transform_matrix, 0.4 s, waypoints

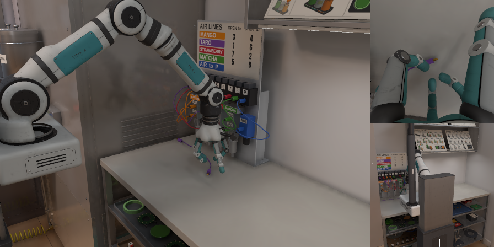R 655 -59 60, -1 0 -100, -82 58 1, 28, tips 0 -22 132, 111 -36 131, 13 18 133, -13 18 133, -113 -36 129. Base. Camera -90 -938 594, 55 77 -32, 81 -59 0
matrix: -0.579 -0.816 -0.010 0.655 -0.816 0.579 -0.004 -0.059 0.009 0.006 -1.000 0.060; gripper: 0.028; thumb: 0.000 -0.022 0.132; index: 0.111 -0.036 0.131; middle: 0.013 0.018 0.133; ring: -0.013 0.018 0.133; little: -0.113 -0.036 0.129
base: 0.000 0.000 0.000

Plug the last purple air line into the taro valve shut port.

matrix: -0.738 -0.675 -0.007 0.663 -0.675 0.738 0.004 -0.048 0.003 0.007 -1.000 0.031; index: 0.114 -0.037 0.128; middle: 0.013 0.017 0.133
